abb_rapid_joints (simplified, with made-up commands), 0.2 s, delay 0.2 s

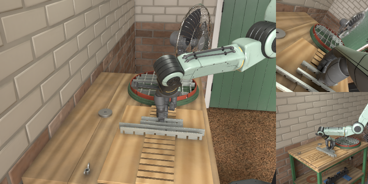R joints -11 21 67 -32 -105 116, 566 -20 27, 0 0 -100, -32 -95 0, 8, tips 20 42 149, 31 70 150, 8 69 150, -13 48 80. Torso joints 823. Base. Camera 776 733 514, -14 -88 -44, -99 16 -1
MoveAbsJ [-11.3,20.7,66.6,-32.4,-105.3,116.5], v10, fine, tool0;
g_MoveTo 8.4;
Set_thumb [19.6,42.0,149.0];
Set_index [31.0,69.6,150.0];
Set_middle [8.4,69.4,149.6];
Set_ring [-13.5,48.4,79.6];
Set_torso [823.2];
Set_base [0.0,0.0,0.0];

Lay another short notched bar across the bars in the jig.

MoveAbsJ [-11.5,20.9,66.4,-32.4,-105.4,116.6], v20, fine, tool0;
g_MoveTo 2.7;
Set_thumb [19.8,46.8,148.2];
Set_index [31.1,67.6,150.0];
Set_middle [8.3,68.8,149.6];
Set_ring [-13.5,48.4,79.7];
